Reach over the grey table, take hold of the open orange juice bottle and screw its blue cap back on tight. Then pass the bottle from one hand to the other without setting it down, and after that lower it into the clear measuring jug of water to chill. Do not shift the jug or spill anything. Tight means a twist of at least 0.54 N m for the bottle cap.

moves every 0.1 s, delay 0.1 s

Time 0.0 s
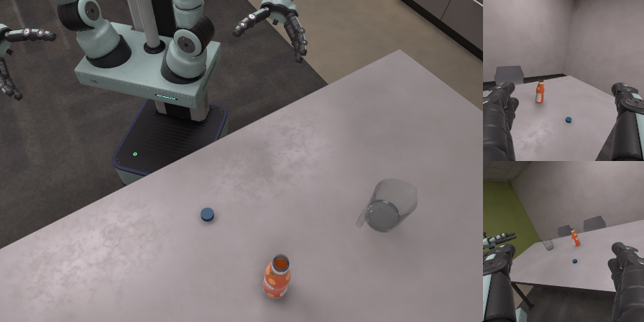C556 R361673442584507446449543425152t500408677i515590678m485590678e315620553 L523667457476507403405477522152t500592677i515409678m485409678e466613531

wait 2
Le500501510
Le501501517
Le501501517
Le501502516
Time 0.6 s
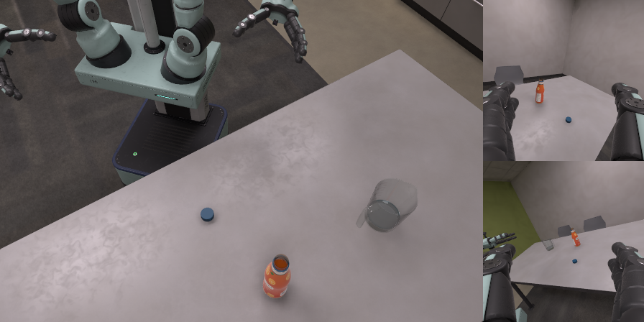C556 R361673442584507446449543425152t500408677i515590678m485590678e315620553 L522667457476507403405477522152t500592677i515409678m485409678e466613534

Le501502516
Le501502517
Le501503517
Le501504518
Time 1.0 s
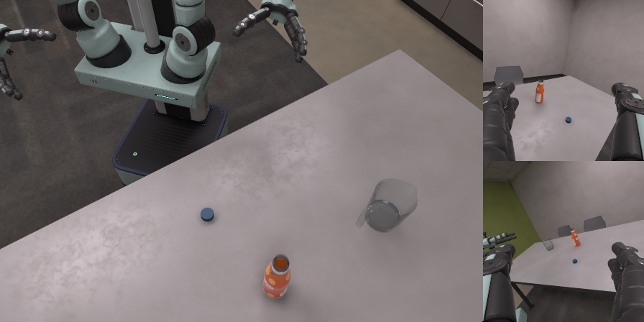C556 R361673442584507446449543425152t500408677i515590678m485590678e315620553 L523667457476507403405477522152t500592677i515409678m485409678e467614541

Le501504518
Le502504518
Le502504518
Le503505519
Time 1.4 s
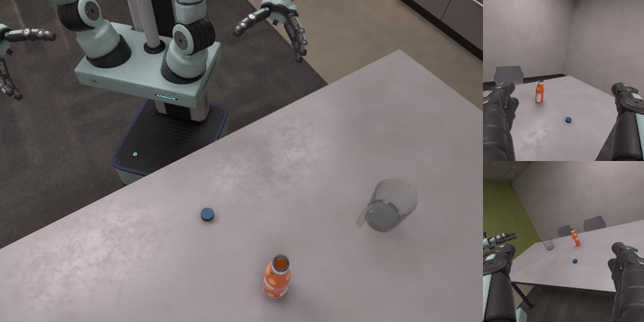C556 R361673442584507446449543425152t500408677i515590678m485590678e315620553 L523667457476507403405477522152t500592677i515409678m485409678e468616549

Le503506520
Le503507520
Le503507520
Le504507520
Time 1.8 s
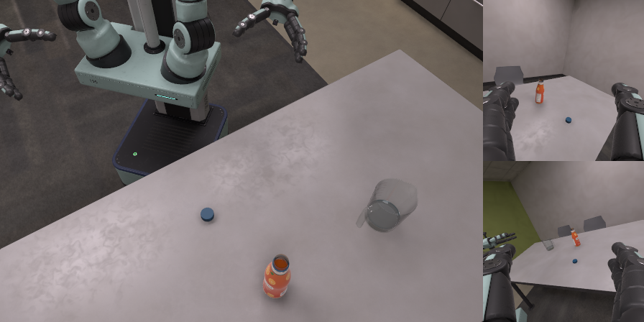C556 R361673442584507446449543425152t500408677i515590678m485590678e315620553 L523667457476507403405477522152t500592677i515409678m485409678e470618557

Le504508520
Le505509520
Le505510520
Le506510520
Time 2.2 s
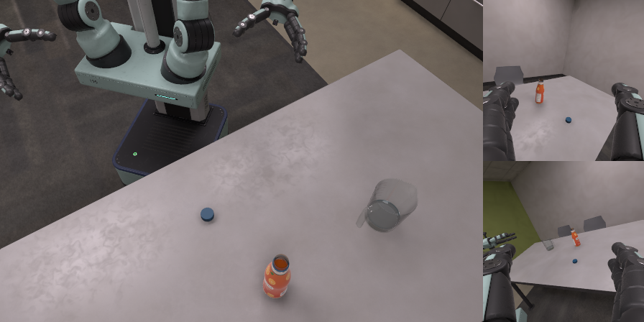C556 R361673442584507446449543425152t500408677i515590678m485590678e315620553 L523667457476507403405477522152t500592677i515409678m485409678e472622566

Le506511520
Le507511520
Le507512520
Le508513520
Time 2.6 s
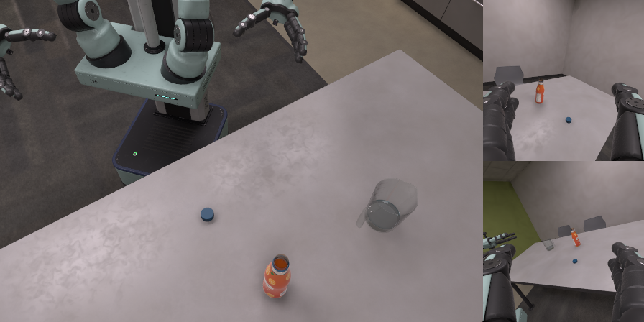C556 R361673442584507446449543425152t500408677i515590678m485590678e315620553 L522667457476507403405477522152t500592677i515409678m485409678e475626574

Le508514519
Le508514518
Le509515518
Le509515518
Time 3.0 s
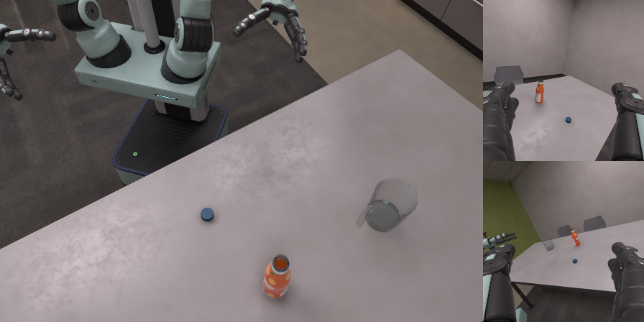C556 R361673442584507446449543425152t500408677i515590678m485590678e315620553 L523667457476507403405477522152t500592677i515409678m485409678e479632583

Le509516517
Le510516516
Le510516515
Le510516515
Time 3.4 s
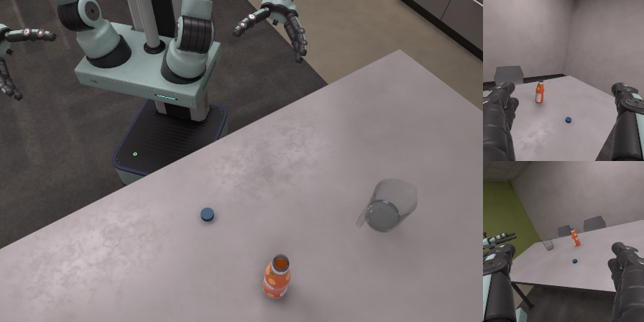C556 R361673442584507446449543425152t500408677i515590678m485590678e315620553 L522667457476507403405477522152t500592677i515409678m485409678e484639590

Le511517514
Le511517513
Le510517512
Le510517511
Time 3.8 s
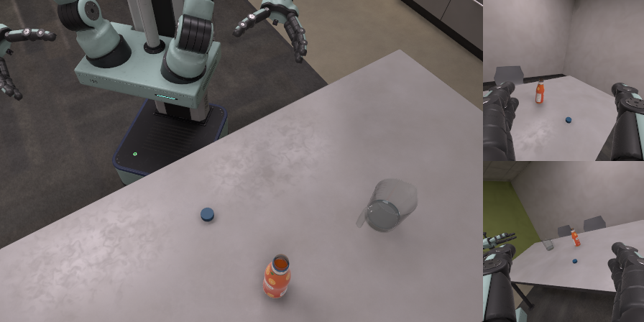C556 R361673442584507446449543425152t500408677i515590678m485590678e315620553 L523667457476507403405477522152t500592677i515409678m485409678e489646596

Le511517510
Le511517510
Le511517509
Le510517508
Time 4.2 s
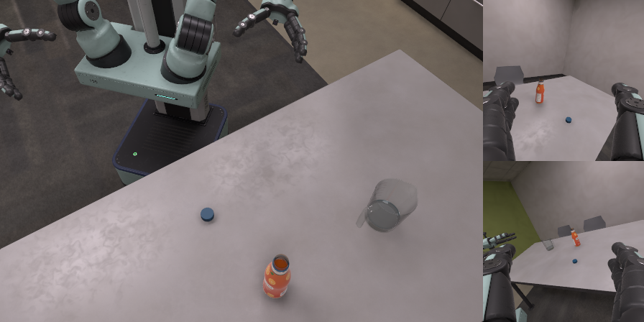C556 R361673442584507446449543425152t500408677i515590678m485590678e315620553 L523667457476507403405477522152t500592677i515409678m485409678e494654600

Le510516507
Le510516506
L500502494501499500500t500496500i500504500m500504500e510507500
L500505483504499499500t500493500i500507500m500507500e511493490
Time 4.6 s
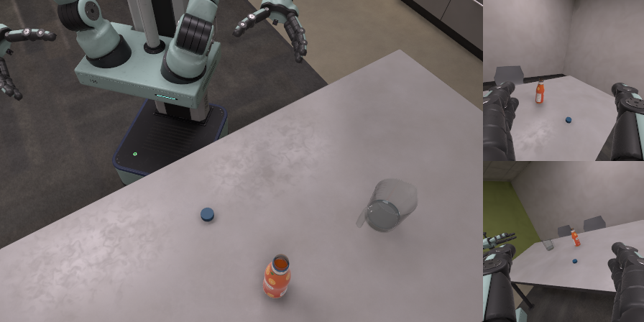C556 R361673442584507446449543425152t500408677i515590678m485590678e315620553 L522667457476507403405477522152t500592677i515409678m485409678e498661603

L499509470507498499500t500490500i500510500m500510500e512479478
L499512461508497498500t500490500i500510500m500510500e513470469
L498514455509496498500t500490500i500510500m500510500e514466462
L498515451510495498500t500492500i500511500m500511500
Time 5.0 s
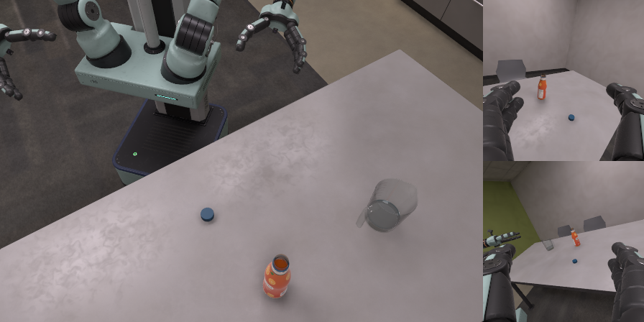C556 R361673442584507446449543425152t500408677i515590678m485590678e315620553 L522671446478515404404477518139t500582677i515420678m485420678e504654595

L498516450510494497500t500494500i500511500m500511500
L499516450510494497500t500495500i500511500m500511500
L498515450510494497500t500494500i500511500m500511500
L499515450510494497500t500493500i500511500m500511500
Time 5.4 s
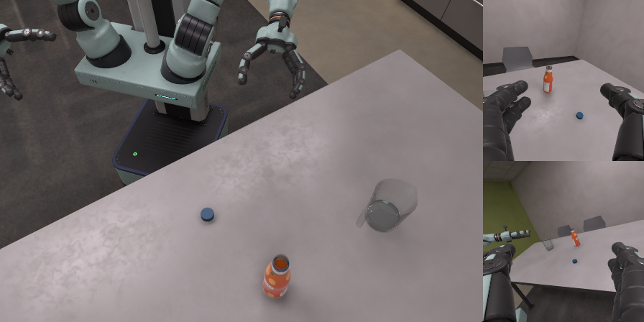C556 R361673442584507446449543425152t500408677i515590678m485590678e315620553 L522678425485530406403478508117t500573677i515433678m485433678e509639574

L498516451510494497500t500492500i500511500m500511500
L499516452509493497500t500492500i500511500m500511500e492475440
L499515452509493497500t500491500i500512500m500512500e491480440
L499514451509494497500t500491500i500511500m500511500e486483438
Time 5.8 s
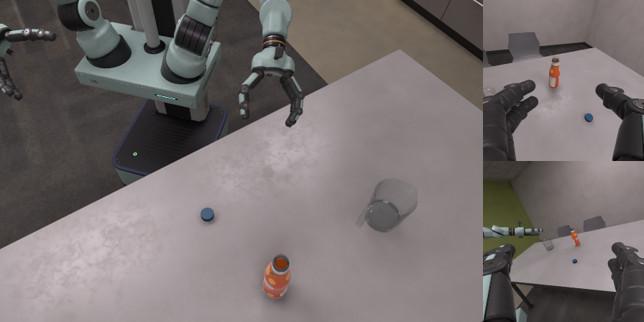C556 R361673442584507446449543425152t500408677i515590678m485590678e315620553 L521685404495544411402482497096t500564677i515446678m485446678e506626548

L499513454508494497500t500491500i500505500m500505500e481486440
L499511464506495498500t500491500i500504500m500504500e483491453
L500508474504496498500t500491500e488495466
L500507479503496498500t500496500i500501500m500501500e491498472
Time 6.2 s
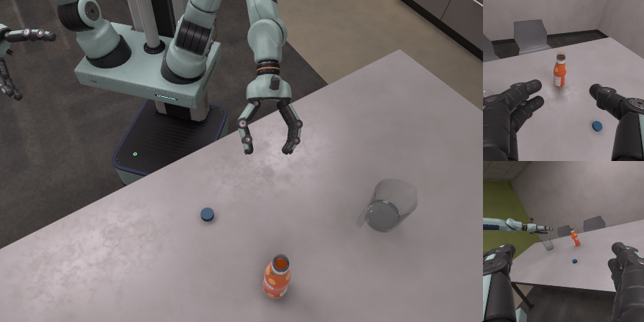C556 R361673441584507446449543426152t500408677i515590678m485590678e315620553 L521691386503555417402486488076t500554677i515455678m485455678e500620524

L499507478503497498500t500495499i500507499m500507499e493499473
L499507478504497498500t500498500i500501500m500501500
L500506480504497499500t500499500i500501500m500501500
L500506481503497499500t500497500i500498500m500498500
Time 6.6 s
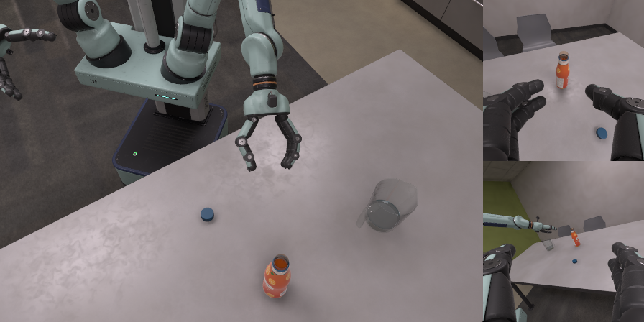C556 R361673441584507446449543425152t500408677i515590678m485590678e315620553 L521694376508559420402490483066t500547677i515459678m485459678e497620512

L499506481503497499500
L499506482503497499500
L500506480503497498500
L500508473504496497500
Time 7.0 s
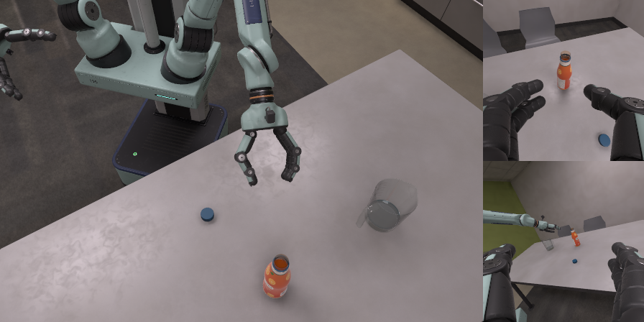C556 R361673442584507446449543425152t500408677i515590678m485590678e315620553 L520697368512563423403492478065t500545677i515458678m485458678e497622503

L499511466505495497500
L499513460505495497500e489514453
L499515455505496497500
L499517453503497498500
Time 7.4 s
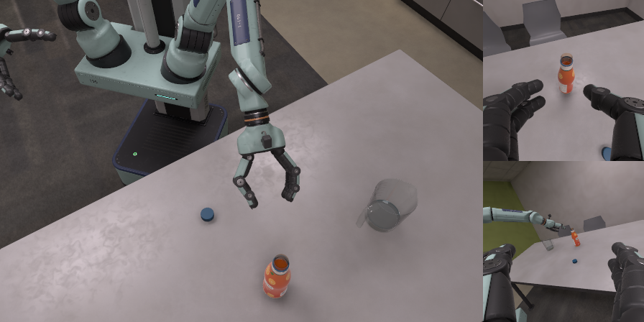C556 R361673442584507446449543425152t500408677i515590678m485590678e315620553 L520703352519568430404498472065t500545677i515457678m485457678e494629482

L503520457
L504518466
L504514477
L503510487
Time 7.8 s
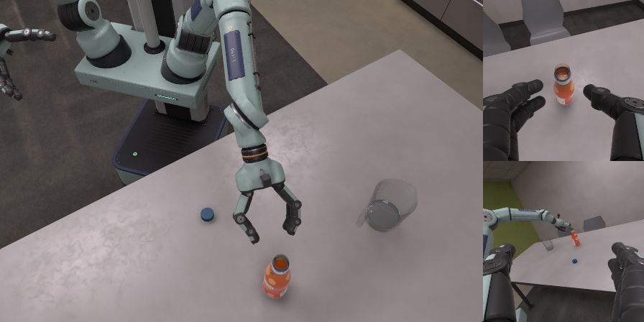C556 R361673441584507446449543425152t500408677i515590678m485590678e315620553 L521710337522570432405500469065t500545677i515457678m485457678e493636469

hold
L500501499
hold
L500500500
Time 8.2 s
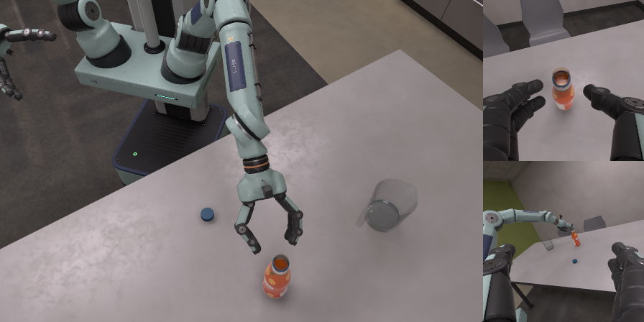C556 R361673442584507446449543425152t500408677i515590678m485590678e315620553 L522712333522570432405500469065t500545677i515457678m485457678e493639465

L501502499t500497500i500503500m500503500
L503505495t500495500i500505500m500505500
L504510491t500495500
L506515487t500495500i500505500m500505500
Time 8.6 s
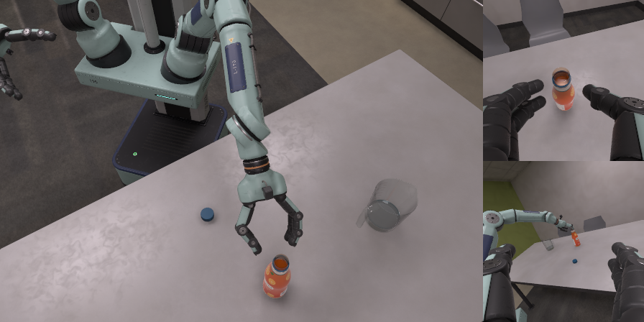C556 R361673442584507446449543425152t500408677i515590678m485590678e315620553 L522713333522569431405500470061t500542677i515459678m485459678e493640464

L507517485t500495500i500505500m500505500
L506518484500501500500t500495500i500505500m500505500
L505516486t500495500i500505500m500505500
L504511489t500495500i500505500m500505500
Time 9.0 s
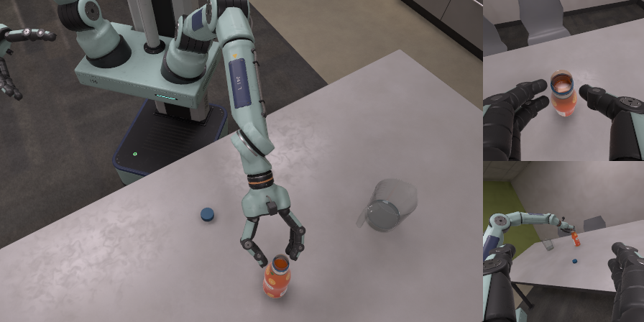C556 R361673442584507446449543425152t500408677i515590678m485590678e315620553 L524720326521570432405500470049t500537677i515465678m485465678e494646458

L502506493t500495500i500505500m500505500
Lt500495500i500505500m500505500
Lt500495500i500505500m500499500
Lt500495500i500505500m500499500
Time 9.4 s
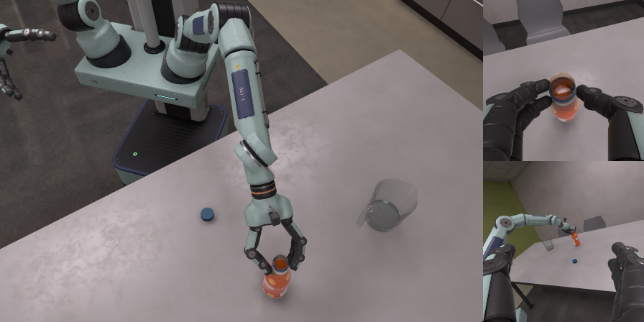C556 R361673442584507446449543425152t500408677i515590678m485590678e315620553 L526724323521570432405500470038t500531677i515471678m485470678e495650454

Lt500500499i500505500
Lt500499500i500501500m500501500
Lt500491497i500506498m500507498
Lt500482494i500511496m500513496
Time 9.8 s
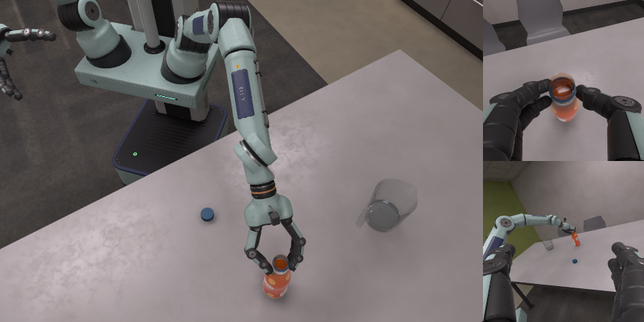C556 R361673442584507446449543425152t500408677i515590678m485590678e315620553 L526724323521570432405500470036t500530677i515474678m485468678e495650455

L500500500t500476491i500517494m500518495
hold
hold
hold
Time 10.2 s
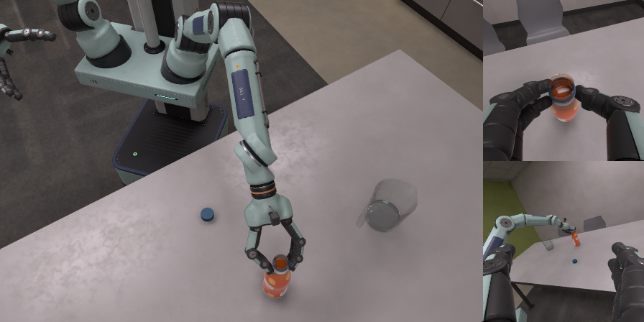C556 R361673442584507446449543425152t500408677i515590678m485590678e315620553 L526724323521570432405500470031t500526676i515475678m485470677e495650454

hold
hold
hold
hold
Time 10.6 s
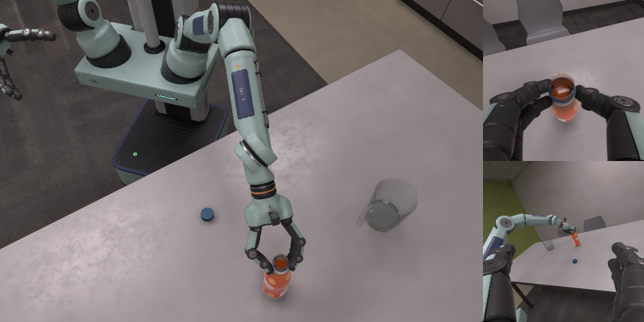C556 R361673442584507446449543425152t500408677i515590678m485590678e315620553 L526724323521570432405500470031t500526676i515475678m485470678e495650454

L500489501
L500478504
L498468513500499500500
L495467526500498500500
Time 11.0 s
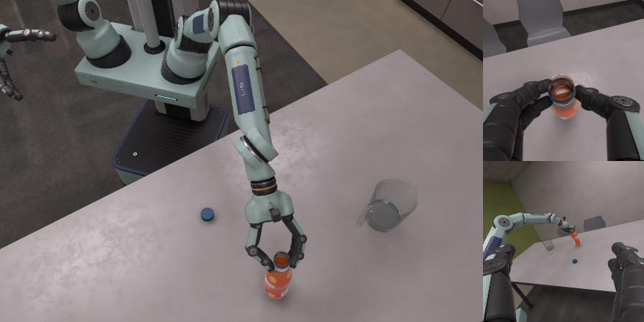C556 R362673441584507446449543425152t500408677i515590678m485590678e315620553 L526717325522570432405500470031t500526676i515475678m485471678e495647458

L494477537500498500500
L494488544501498500500
L494496548
L493498548501498500500
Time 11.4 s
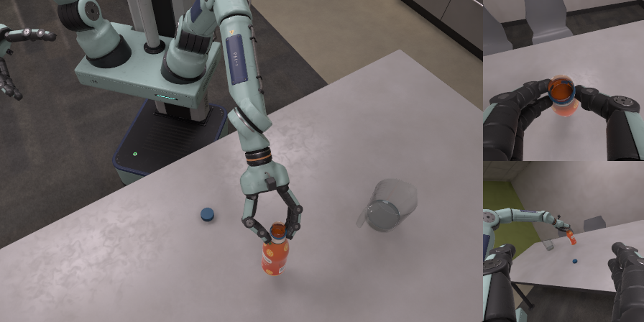C556 R362673441584507446449543425152t500408677i515590678m485590678e315620553 L523711340523570433406500467031t500526676i515475678m485471678e493636468

L493498548502498500500
L493498548502498501500
L494499548501498501500
L493499548501498500500
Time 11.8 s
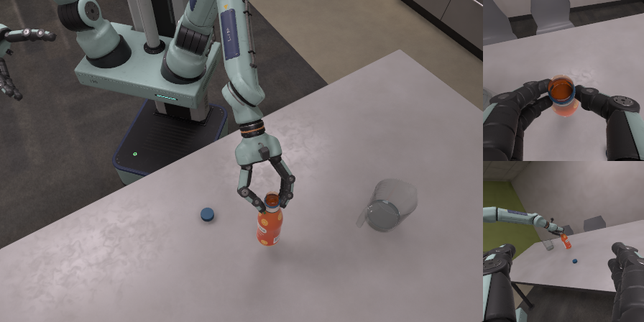C556 R361673441584507446449543425152t500408677i515590678m485590678e315620553 L521711361525571434406500465031t500526676i515475678m485471678e491626485

L492499548502497500500
L493498548
L494499548502498500500
L494499548502498500500
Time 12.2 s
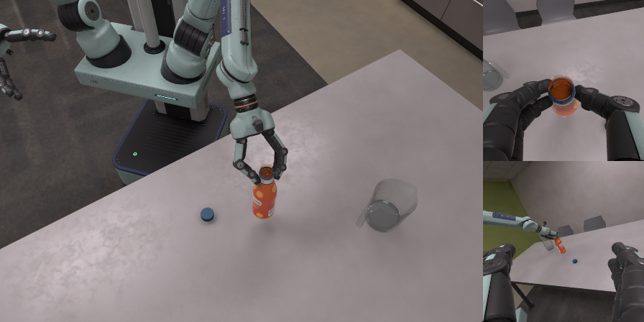C556 R361673441584507446449543425152t500408677i515590678m485590678e315620553 L518711381526572436408500462031t500526676i515475678m485471678e495621503

L492499548501498501500e511499543
L493500547501498501500e508500542
L494506543501498500500e507502536
L494514535
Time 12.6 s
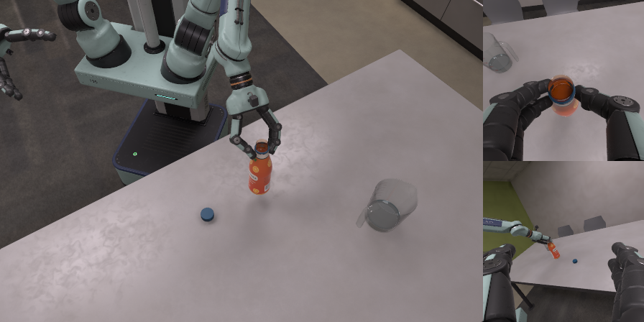C556 R361673442584507446449543425152t500408677i515590678m485590678e315620553 L516711401528573437409500459031t500526676i515475678m485471678e500620522

L496518523501499500500
L498517511
L499514504
L500509502
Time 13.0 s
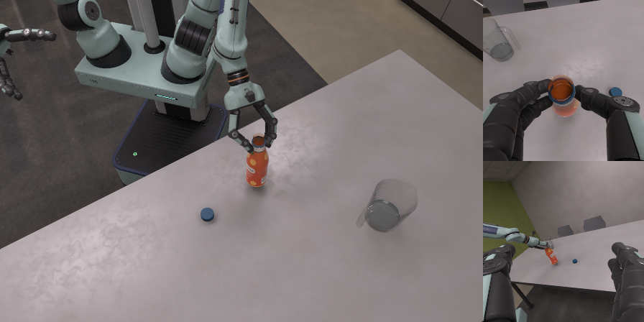C556 R361673441584507446449543425152t500408677i515590678m485590678e315620553 L514719410528573438409500458031t500526676i515475678m485471678e501621528

L500503501
hold
hold
hold
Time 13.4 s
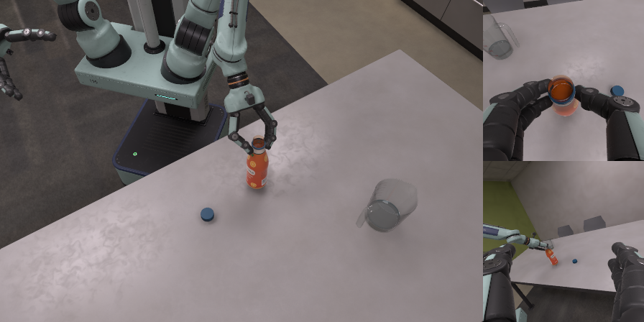C556 R361673441584507446449543425152t500408677i515590678m485590678e315620553 L514721410528573438409500458031t500526676i515475678m485471678e501621527

L499500500
L499502500
L500503501
L500504501
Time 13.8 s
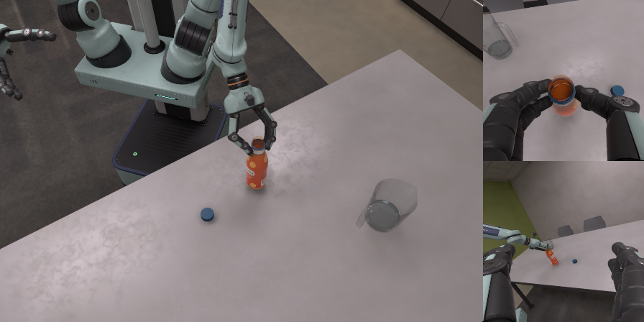C556 R361673441584507446449543425152t500408677i515590678m485590678e315620553 L514722410528573438409500458031t500526676i515475678m485471678e500620526

L500504501
L500504501
L500503501
L500498501t500480492i500517494
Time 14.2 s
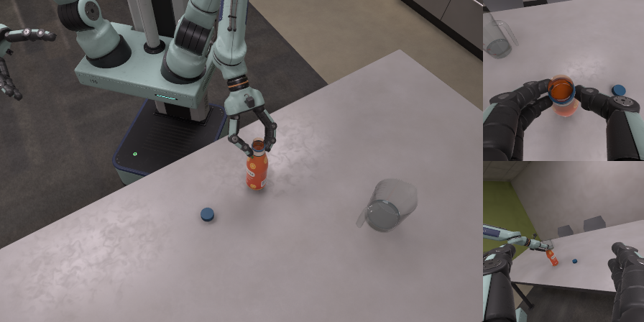C556 R361673442584507446449543425152t500408677i515590678m485590678e315620553 L514723410529573438409500458031t500526676i515475678m485471678e500620525

hold
hold
hold
hold
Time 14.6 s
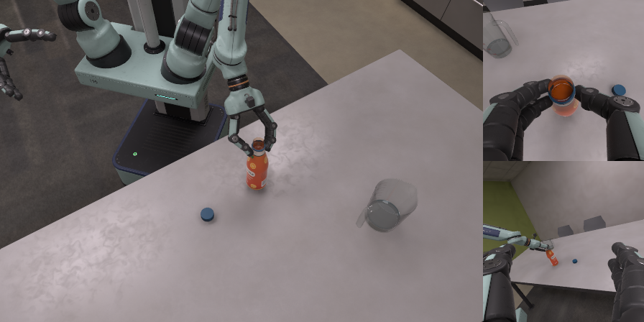C556 R361673441584507446449543425152t500408677i515590678m485590678e315620553 L514723410529574439409500458031t500526676i515475678m485471678e500620525

hold
R511505497499500501500t500503500i500498500m500498500 L500500500t500488496i500511497m500510498
R523510494498501502500t500506500i500494500m500494500 Lt500498500i500502500m500502500
R534515491498501502500t500509500i500491500m500491500 Lt500501500i500499500m500499500
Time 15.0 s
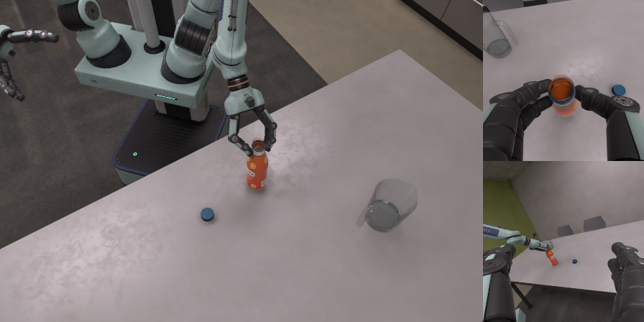C556 R365674441584507446449541425152t500410677i515589678m485589678e315620552 L514723410529573438409500458031t500526676i515475678m485471678e500620525

R540518489497502503500t500510500i500490500m500490500
R545520487497502504500t500510500i500490500m500490500 Lt500500499i500499499m500499499
R548521487497502504500t500508500i500489500m500489500 Lt500500499m500499500
R548522488496502504500t500506499i500490499m500490499 Lt500503500i500496500m500496500
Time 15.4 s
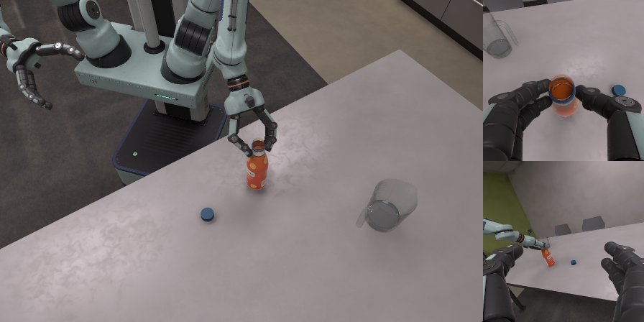C556 R382682435583508444445536424132t500422677i515576679m485576679e316620545 L514723410529573438409500458035t500529676i515473678m485470678e500620525

R548522488496502504500t500505499i500497499m500497499 Lt500509500i500490500m500492500
R549522489497502504500t500505500i500497500m500497500 Lt500515500i500487500m500489500
R549522489497502504500t500502502i500495501m500495501 L499498501t500515500i500487500m500488500
R548523489496502504500t500497500i500498500m500498500 L496490507t500512500i500488500m500488500
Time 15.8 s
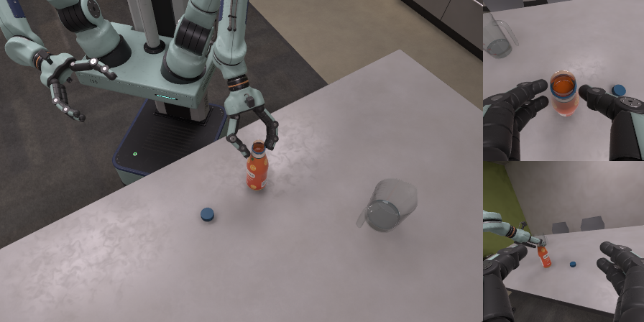C556 R403691430581510442442529424118t500429677i515569678m485569678e319622530 L514723410529573438409500458055t500539676i515463678m485461678e500620525

R548523490496503503500t500500499 L493481514t500508500i500491500m500490500
R549522491496503503500t500503500i500499500m500499500 L487474521m500495500
R549523492496502504500t500512501i500492501m500492501 L481472523501499502500
R548524492497502504500t500502500i500501500m500501500 L468486514505494508500m500501500
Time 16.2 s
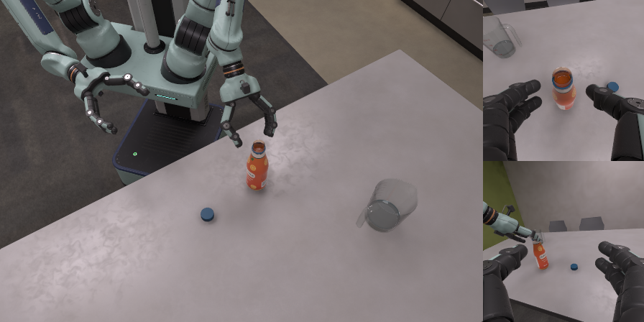C556 R424701426579511440439521424115t500429677i515567678m485567678e329625513 L510715417529573438409500458075t500549676i515453678m485451678e502622535

R548524492497502504500 L457503502509488515500
R549524492496502504500 L454515486511484517500
R548524495496503504500 L458518475512483517500
R546523497497503504500 L467517466512484516500
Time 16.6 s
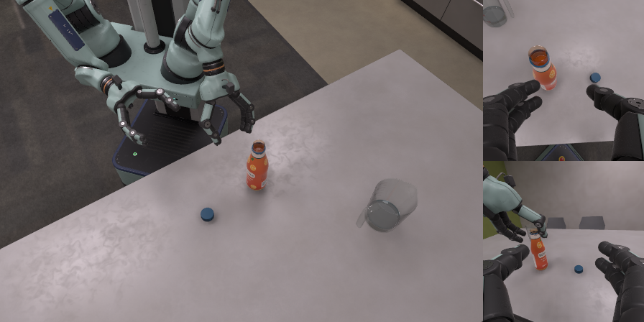C556 R444712423577512437436514424114t500431677i515567678m485567678e346631499 L493716416523585452420489441075t500550676i515452678m485452678e501621530

R544523498497502503500 L475514461511484514500
R542522499497502503500 L482512458510484513500
R541523501497502503500e543517489 L485511456510484512500
R541522503497502504500e542518492 L488512457511484511500
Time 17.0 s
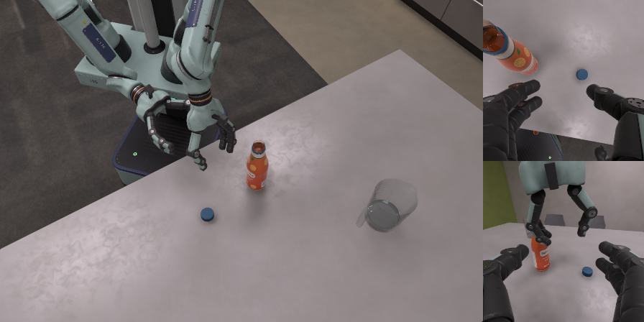C556 R463722422575513435434507425115t500431677i515568678m485568678e366637492 L483722400514595472440486422075t500550676i515452678m485452678e492620502

R541522503497502503500 L488517459511484510500
R540522503497501503500 L490523461511484509500
R542524503498501502500 L492531466511484508500
R543525502 L494539472511485507500
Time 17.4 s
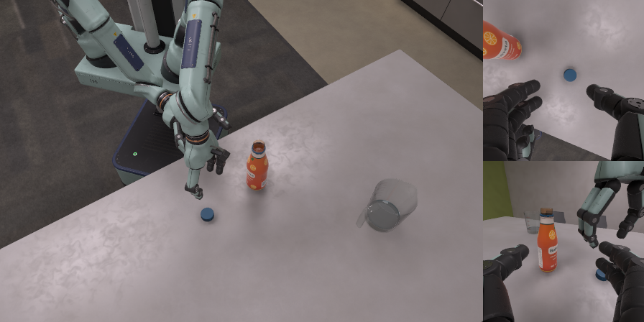C556 R480731423573514433432501426115t500431677i515568678m485568678e384645489 L478731383504600492462494408075t500550676i515452678m485452678e482629475

R541525499 L496542481507490504500e496530461
R535524496 L498541490
R525520494 L498532496
R516515493 L499522499
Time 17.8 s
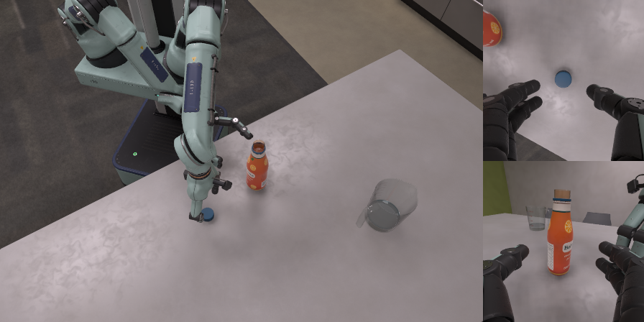C556 R497742422573514433432500427115t500431677i515568678m485568678e400657487 L476748376500600501474501404075t500550676i515452678m485452678e479641457

R507508494 L500511500
hold
hold
hold
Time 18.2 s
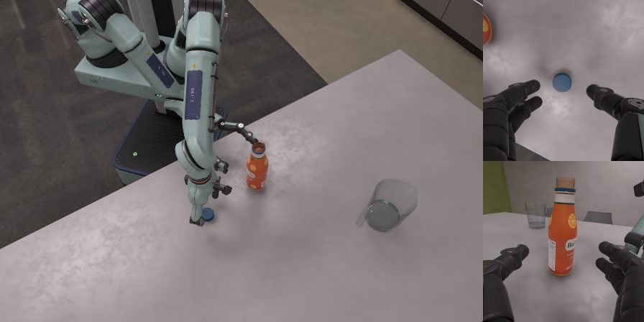C556 R500745420573514433432500427115t500431677i515568678m485568678e404662486 L476752376500600500474500404075t500550676i515452678m485452678e479643455

R506503495499500499500t500501500i500499500m500499500e502508495 L500502500t500499500i500501500m500501500
R513506489497500498500t500504500i500495500m500495500e507518492 L499505501t500495500i500505500m500505500
R519509483496500496500t500505500 L499508501t500492500i500508500m500508500
R523510479495500495500i500495500m500495500 L499510502t500495500i500505500m500505500
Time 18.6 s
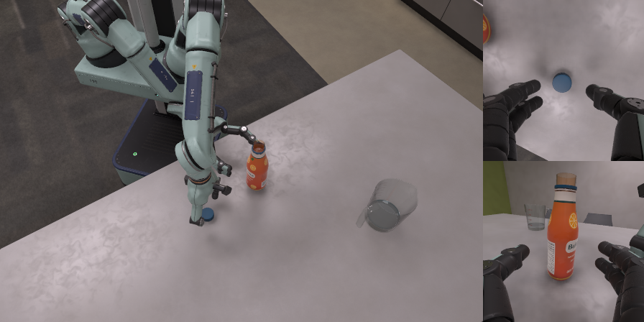C556 R503747417573510432432500427110t500433677i515566678m485566678e405665484 L476754376500600500473500404071t500547676i515454678m485454678e479643455

R525509476495500495500i500495500m500495500 L499510501t500495500i500505500m500505500
R526507475496500495500t500502500i500495500m500495500 L500510501t500496500i500504500m500505500
R526503476497500497500t500502500i500495500m500495500 L500510501t500495500m500504500
R525501477t500503500i500495500m500495500 L499510500t500499500i500501500m500501500
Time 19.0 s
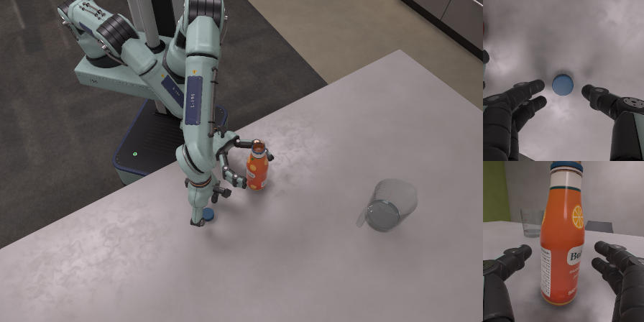C556 R514750407573501432432500427101t500436677i515560678m485560678e411680481 L476758377500600500473500404058t500541676i515460678m485460678e479644454

R521499480t500504500i500495500m500495500 L499510500t500499500i500501500m500501500
R517500484t500504500i500495500m500495500 L500510500t500491498i500507499m500507499
R512499489t500504500i500495500m500495500 L500508500499500500500t500499500i500501500m500501500
R507499493t500504500i500495500m500495500 L500505500
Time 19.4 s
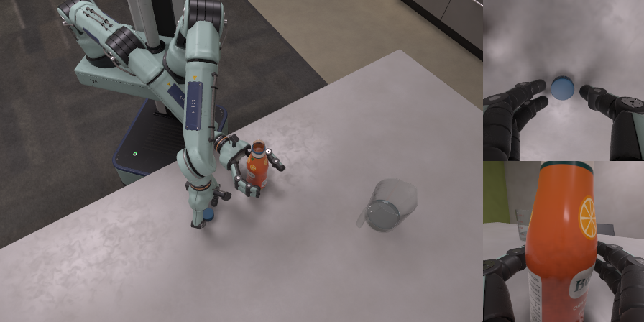C556 R523750399573500432432499427092t500440677i515554678m485554678e415690480 L475763377500600500473500404049t500536676i515464678m485464677e479646452

R503498497t500504500i500495500m500495500
R501500499t500504500i500495500m500495500
Rt500504500i500495500m500495500
Rt500505500i500495500m500495500
